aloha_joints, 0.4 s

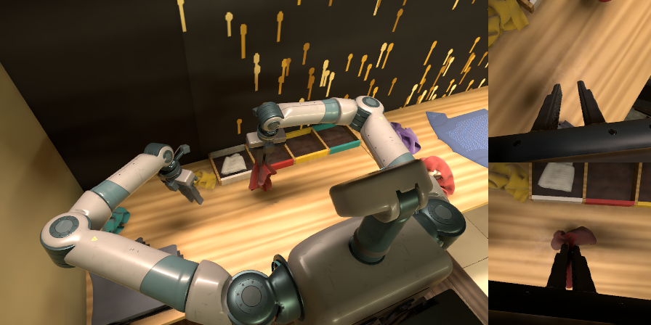R joints 90 19 -81 106 82 -99 92, 590 -25 253, 19 -2 -98, -13 -99 0, 9. L joints 96 54 -101 106 107 -72 0, 566 251 185, -8 -31 -95, -73 -63 26, 30. Torso joints 733. Base. Camera -118 326 1097, 63 -25 -73, -37 -93 -1
[1.682, 0.947, -1.767, 1.845, 1.872, -1.263, -0.008, 0.23, 1.579, 0.336, -1.411, 1.848, 1.425, -1.734, 1.611, 0.07, 0.733, 0.000, 0.000, 0.000]

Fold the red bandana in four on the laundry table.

[1.617, 1.031, -1.749, 1.853, 1.988, -1.115, 0.094, 0.23, 1.673, 0.333, -1.403, 1.832, 1.524, -1.748, 1.614, 0.04, 0.737, 0.000, 0.000, 0.000]
